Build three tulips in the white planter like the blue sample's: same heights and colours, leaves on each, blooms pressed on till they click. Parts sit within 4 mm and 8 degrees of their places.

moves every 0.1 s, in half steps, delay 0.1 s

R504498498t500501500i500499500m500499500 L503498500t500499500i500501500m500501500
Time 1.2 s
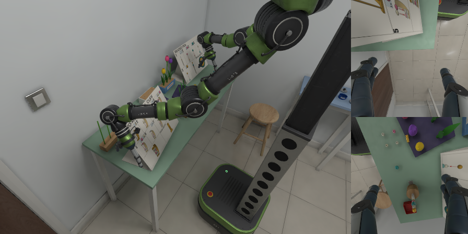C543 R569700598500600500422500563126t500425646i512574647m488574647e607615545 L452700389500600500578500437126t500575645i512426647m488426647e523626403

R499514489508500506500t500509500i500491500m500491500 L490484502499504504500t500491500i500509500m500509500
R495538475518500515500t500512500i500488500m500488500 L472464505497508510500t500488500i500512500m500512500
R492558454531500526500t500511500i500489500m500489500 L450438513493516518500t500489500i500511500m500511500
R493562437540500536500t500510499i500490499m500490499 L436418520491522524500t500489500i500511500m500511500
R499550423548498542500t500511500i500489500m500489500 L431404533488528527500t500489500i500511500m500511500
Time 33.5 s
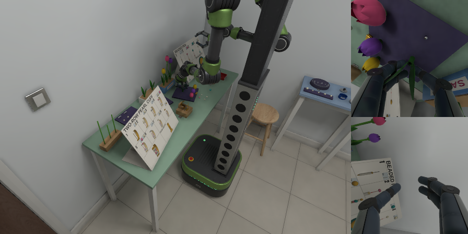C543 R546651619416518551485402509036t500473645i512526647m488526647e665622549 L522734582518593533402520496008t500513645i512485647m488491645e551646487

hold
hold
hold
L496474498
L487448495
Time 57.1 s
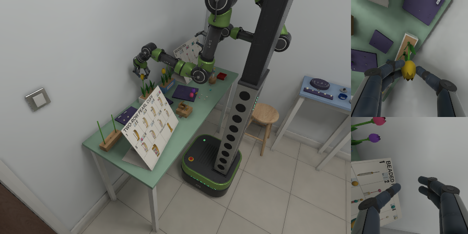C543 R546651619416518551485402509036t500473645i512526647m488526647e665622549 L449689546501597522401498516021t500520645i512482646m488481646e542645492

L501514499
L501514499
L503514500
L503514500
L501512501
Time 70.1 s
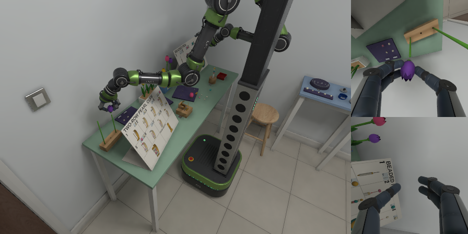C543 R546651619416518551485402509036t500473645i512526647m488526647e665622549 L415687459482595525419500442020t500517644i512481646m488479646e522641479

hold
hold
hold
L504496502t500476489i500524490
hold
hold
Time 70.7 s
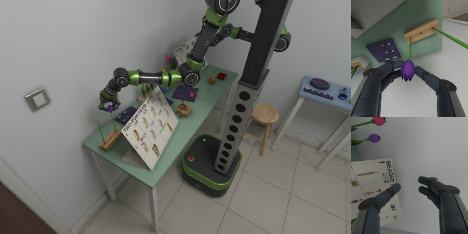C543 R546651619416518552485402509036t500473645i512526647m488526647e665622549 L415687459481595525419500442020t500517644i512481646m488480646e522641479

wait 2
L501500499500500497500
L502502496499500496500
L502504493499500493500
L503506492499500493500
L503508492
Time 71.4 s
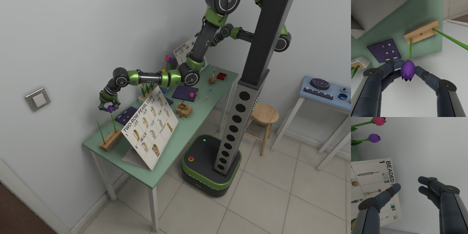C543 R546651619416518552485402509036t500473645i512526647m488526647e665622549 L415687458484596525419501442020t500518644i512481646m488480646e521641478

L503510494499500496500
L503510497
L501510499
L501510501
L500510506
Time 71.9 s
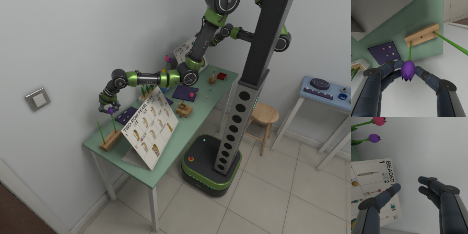C543 R546651619416518552485402509036t500473645i512526647m488526647e665622549 L415690457486596524419503442020t500518644i512481646m488480646e520640478

L500508508
L498506510
L498506507
L501506504
L501506501
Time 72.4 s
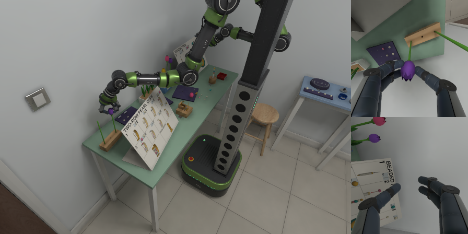C543 R546651619416518552485402509036t500473645i512526647m488526647e665622549 L414691459486596524419503442020t500518644i512481646m488480646e520640478

hold
hold
hold
L503484500t500480492i500520492m500520493
L503466500t500483494i500518493m500517494
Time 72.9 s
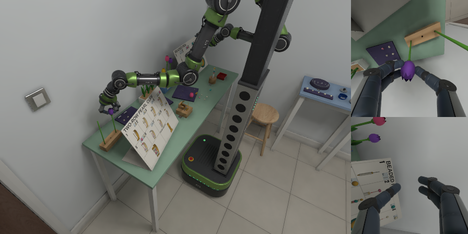C543 R546651619416518552485402509036t500473645i512526647m488526647e665622549 L415691459486596524419503442020t500518644i512481646m488480646e520640478

L503446500t500485495i500516494m500515495
L504436504t500486495i500514494m500514495
L516428526t500487496i500513495m500513496
L530424549500504500500t500488496i500512495m500512496
L548426576500510500500i500512496
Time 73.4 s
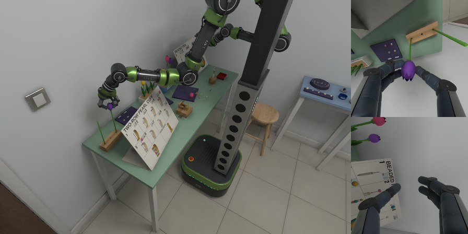C543 R546651618416518552485402509036t500473645i512526647m488526647e665622549 L416680461486596524419503442021t500519645i512482645m488480646e521641479

L559430596500516500500t500488496i500511496m500511497
L568436606500522500500m500510497
L570440610499526499500i500510496
L571444612499528499500
L572446613499530499500t500489496
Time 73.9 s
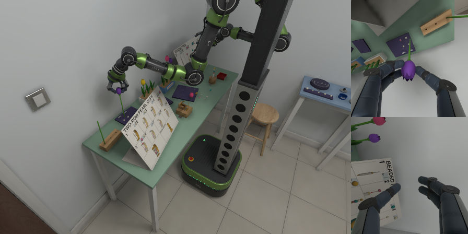C543 R546651619416518552485402509036t500473645i512526647m488526647e665622549 L429667482489596525411502454021t500519645i512482645m488480646e530644485

L572450613500530500500
L574450615500530500500
L572454616500528500500i500510497
L574456618500526500500
L570460619500522500500
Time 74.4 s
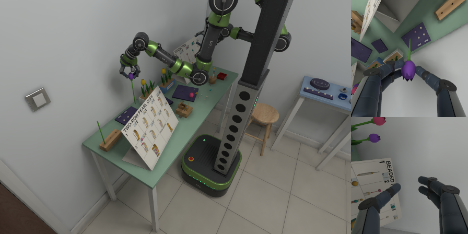C543 R546651619416518552485402509036t500473645i512526647m488526647e665622549 L443657505494597525404501472021t500519645i512482645m488480646e538645488

L569464622500520500500
L565468623500516500500
L562474626500514500500
L555482630500510500500
L551490634500508500500
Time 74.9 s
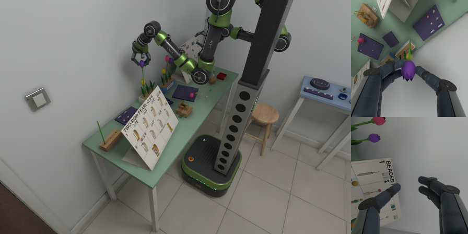C543 R546651619416518552485402509036t500473645i512526647m488526647e665622549 L456651530496597524402500483021t500519645i512482646m488480646e541645491

L539498637500506500500
L532508638500506500500
L521518638499506501500
L511524636500508500500
L504526618500508500500
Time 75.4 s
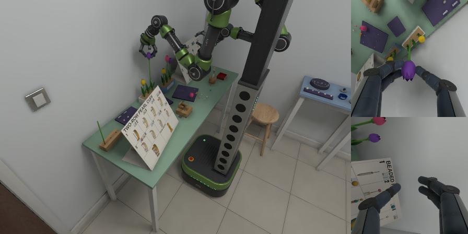C543 R546651619416518552485402509036t500473645i512526647m488526647e665622549 L462653557496597523401500487021t500519645i512482646m488480646e537644499

L499522595
L500514558
L499508528501502501500
hold
hold
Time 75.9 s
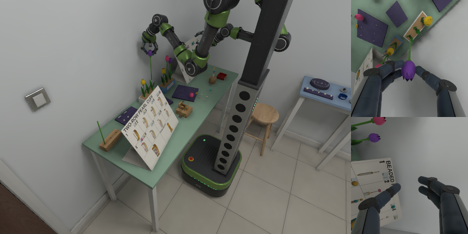C543 R546651619416518551485402509036t500473645i512526647m488526647e665622549 L462656570497597523401500490021t500519645i512482646m488480646e534643504

L503498497
hold
L501498499
hold
L500498497
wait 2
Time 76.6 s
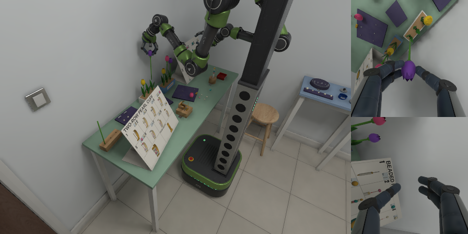C543 R546651619416518551485402509036t500473645i512526647m488526647e665622549 L462656570497597524401499490021t500519645i512482646m488480646e534643504

hold
hold
L503516497501500499500
L503532494
L504550493503500497500
L504556493
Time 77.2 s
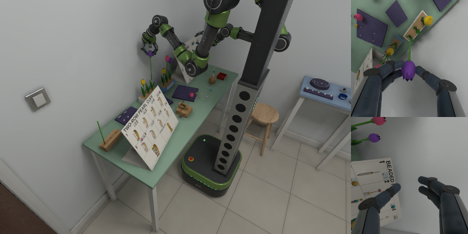C543 R546651619416518551485402509036t500473645i512526647m488526647e665622549 L462659570498597524401500490021t500519645i512482646m488480646e535643503

L503558494503500500500
L503554497
L501546499
L501536499
L501522499
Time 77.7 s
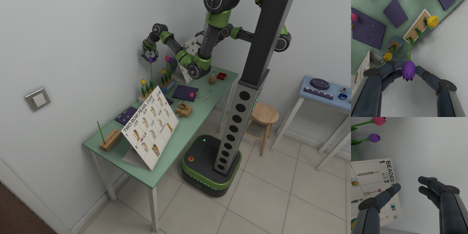C543 R546651619416518551485402509036t500473645i512526647m488526647e665622549 L462670569498597525401501490021t500519645i512482646m488480646e538644499

hold
hold
hold
L501500499
L501502499
L501506499
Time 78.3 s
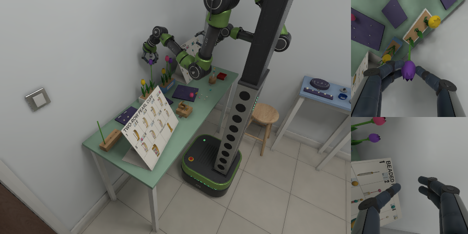C543 R546651619416518551485402509036t500473645i512526647m488526647e665622549 L462672569498597525401500490021t500519645i512482646m488480646e539644499

L501510499
L501512499
L501514499
L501514499
L501514499
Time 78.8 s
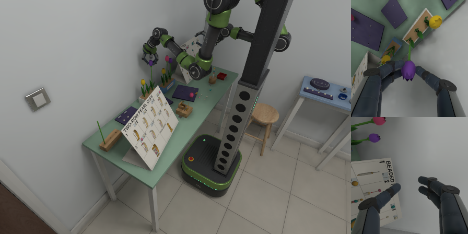C543 R546651619416518551485402509036t500473645i512526647m488526647e665622549 L462675569498597525401501490021t500519645i512482646m488480646e539645498

L500512500
L499512499
L499512499
L499514499
L501514499t500488496i500509497m500509497
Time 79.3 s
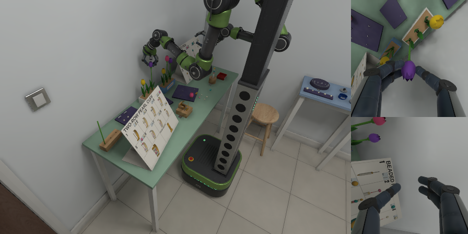C543 R546651619416518551485402509036t500473645i512526647m488526647e665622549 L462677569498597525401501490021t500519645i512482646m488480646e540645498

L501514499
L501512499
L501512499
L501512499
L501514499
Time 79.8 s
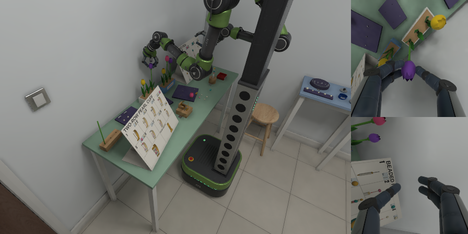C543 R546651619416518551485402509036t500473645i512526647m488526647e665622549 L462680569498597525401500490021t500519645i512482646m488480646e540645497

L501514499
L501514499
L501512499
L501512499
L501512499
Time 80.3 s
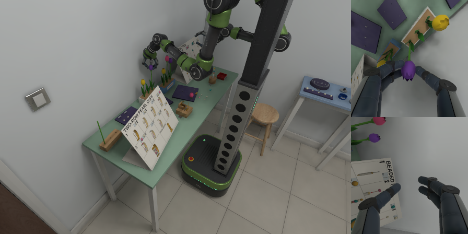C543 R546651619416518551485402509036t500473645i512526647m488526647e665622549 L462683569498597525401500490021t500519645i512482646m488480646e541645497

L501514499
L501514499
L501514499
L501512499
L501512499
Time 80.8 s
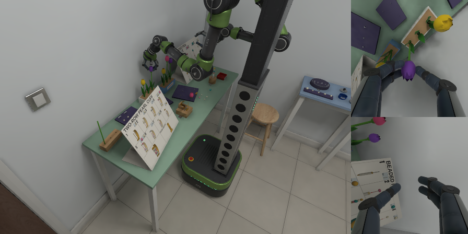C543 R546651619416518551485402509036t500473645i512526647m488526647e665622549 L462686569498597525401500490021t500519645i512482646m488480646e541645497

L501514499
L501514499
L501514499
hold
hold
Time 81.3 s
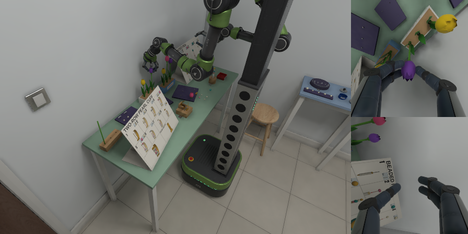C543 R546651619416518551485402509036t500473645i512526647m488526647e665622549 L462689569498597525401501490021t500519645i512482646m488480646e541645496

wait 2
Lt500494498i500504499m500505499
Lt500501500i500501500m500501500
Lt500502500i500499500m500499500
Lt500503500i500497500m500497500
Lt500503500i500496500m500496500
Lt500508500i500491500m500491500
Lt500509500i500491500m500492500
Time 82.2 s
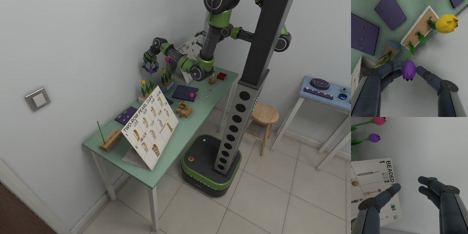C543 R546651619416518551485402509036t500473645i512526647m488526647e665622549 L462689569498597525401501490029t500523645i512478646m488477646e541645496

hold
Li500495500
hold
L501486499
L501462499
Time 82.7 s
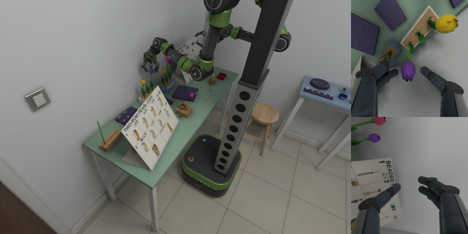C543 R546651619416518551485402509036t500473645i512526647m488526647e665622549 L462689569498597525401500490045t500532645i512469646m488470646e541645496

L516442499
L542430498
L579442496
L610464494
L629494493501498499500
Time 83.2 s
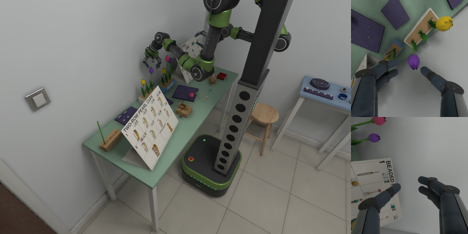C543 R546651619416518551485402509036t500473645i512526647m488526647e665622549 L469679569498597526401500490046t500532645i512469646m488469646e545646493

L635522490503498500500
L633544489
L629560487503500500500
L621572487504500499500
L615580487
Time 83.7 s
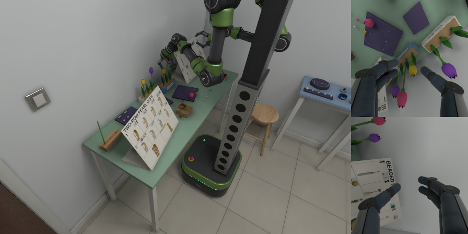C543 R546651619416518552485402509036t500473645i512526647m488526647e665622549 L495685567497596527401500489046t500532645i512469646m488469646e555645478

L609588487504500499500
L608594485
L604596484503502500500
L602598482503502500500
L599600482503502500500
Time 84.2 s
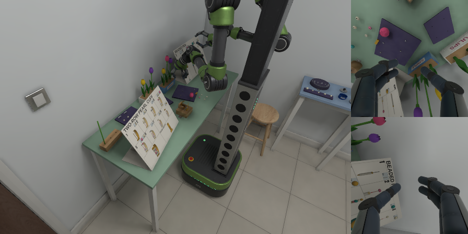C543 R546651619416518552485402509036t500473645i512526647m488526647e665622549 L517703565496596529401500489046t500532645i512469646m488469646e555643466

L599600482504502499500
L594590482
L581576483
L558552489
L534530495
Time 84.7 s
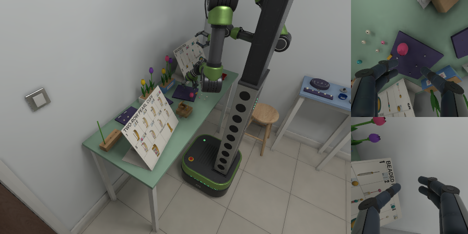C543 R546651619416518552485402509036t500473645i512526647m488526647e665622549 L536721561496595531401499490046t500532645i512469646m488469646e548643464

hold
hold
hold
hold
hold
hold
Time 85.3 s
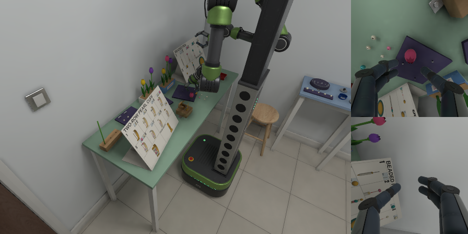C543 R546651619416518551485402509036t500473645i512526647m488526647e665622549 L539723561497595531401500490046t500532645i512469646m488469646e548643464

hold
hold
L499500501
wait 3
L499522496
L497544491
L497564491
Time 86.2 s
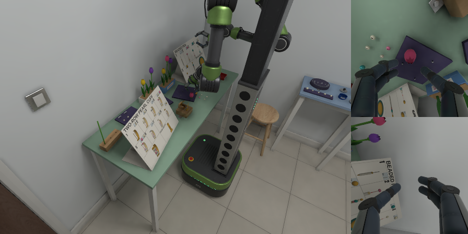C543 R546651619416518552485402509036t500473645i512526647m488526647e665622549 L539726561497595531401500490046t500532645i512469646m488469646e548643465

L497564494
L500546497
hold
hold
L500502500
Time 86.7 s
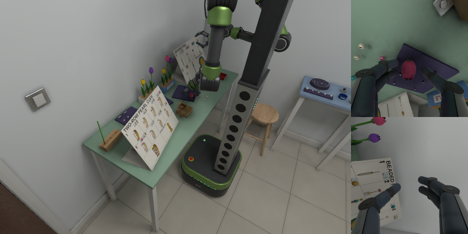C543 R546651619416518551485402509036t500473645i512526647m488526647e665622549 L538735560497595531401500490046t500532645i512469646m488469646e548644468

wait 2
Lt500492500i500507500m500508500
Lt500489500i500511500m500511500
Lt500489500
Lt500498500i500501501m500502500
Lt500495499i500503500m500504499
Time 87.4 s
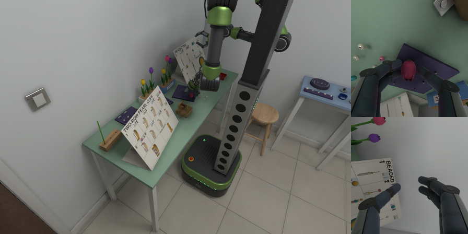C543 R546651619416518551485402509036t500473645i512526647m488526647e665622549 L538735560497595531401500490026t500522645i512478646m488479647e548644468

Lt500494498i500504499m500505498
Lt500496499i500503499m500504499
hold
Lm500504500
Lt500497499i500502500m500505499
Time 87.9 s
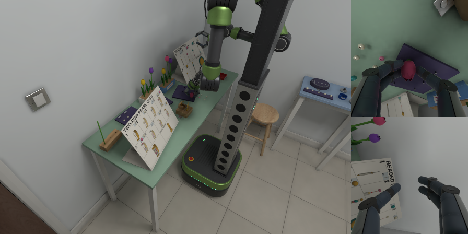C543 R546651619416518551485402509036t500473645i512526647m488526647e665622549 L538735560497595531401500490024t500520645i512479646m488479646e548644468

Lt500496499i500503500
hold
L499496499t500494498i500504499m500507498
L492474497t500487495i500509497m500512496
L479450492t500480492i500514495m500517494
